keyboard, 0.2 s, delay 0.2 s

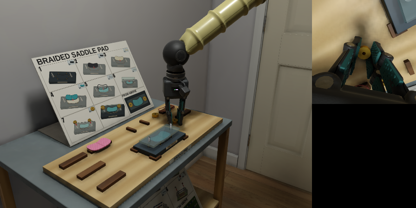R 64 421 907, 0 100 1, -100 0 -8, 22. Camera 460, 0 37 93, 100 0 0

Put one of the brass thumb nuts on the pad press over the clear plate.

> r19 q1 x22
